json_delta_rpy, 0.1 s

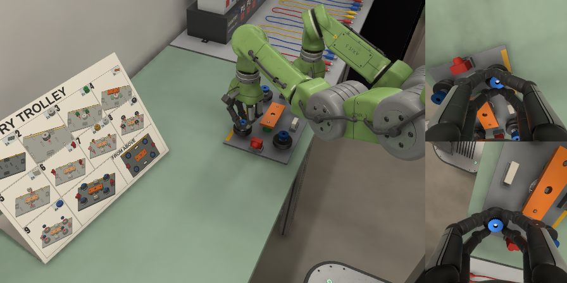R 404 -283 51, 0 -1 -100, 92 38 0, 19, tips 19 -18 147, 18 17 147, -18 18 147, -18 -18 147. L 521 -110 53, 0 1 -100, 95 -32 0, 0, tips 21 -1 141, 18 -9 148, -18 0 144, -18 9 148. Base. Camera 235 685 785, 31 -65 -69, -90 -44 0

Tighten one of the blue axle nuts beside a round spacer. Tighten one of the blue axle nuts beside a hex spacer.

{"right": {"position": {"x": -0.1, "y": 0.1, "z": 0.3}, "rotation": {"roll": -0.1, "pitch": 0.3, "yaw": 11.9}, "grip": 0.16}}
